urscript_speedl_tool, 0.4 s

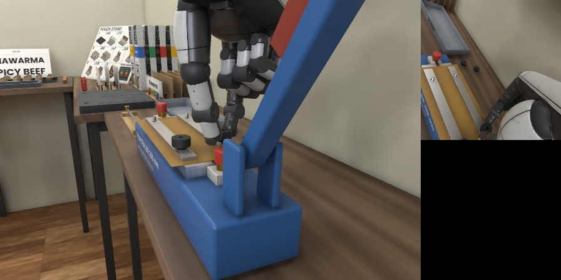R 15 101 377, 2 100 -2, 58 0 81, 6, tips 22 48 176, 22 86 178, 10 64 89, -15 61 80, -31 60 72. Base. Camera 205, 0 31 95, 100 0 0

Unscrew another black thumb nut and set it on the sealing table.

speedl(in_tool([-0.002, 0.003, 0.000, -0.02, 0.01, -1.28]), a=5)
rq_move(255)
set_thumb([0.000, 0.000, 0.000])
set_index([0.000, 0.000, 0.000])
set_middle([0.000, 0.000, 0.000])
set_ring([0.000, 0.000, 0.000])
set_little([0.000, 0.000, 0.000])
set_base([0.000, 0.000, 0.000])
